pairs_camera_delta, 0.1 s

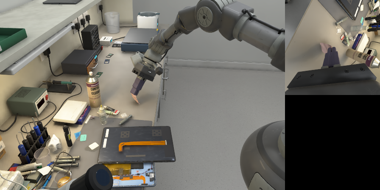R -34 -15 990, -46 88 15, -65 -21 -73, 2. Camera 1348, -1 -83 -56

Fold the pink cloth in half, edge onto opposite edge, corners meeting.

position x=+0 y=-6 z=-2 rotation rx=-3.7 ry=-2.6 rz=+4.1 grip=-2
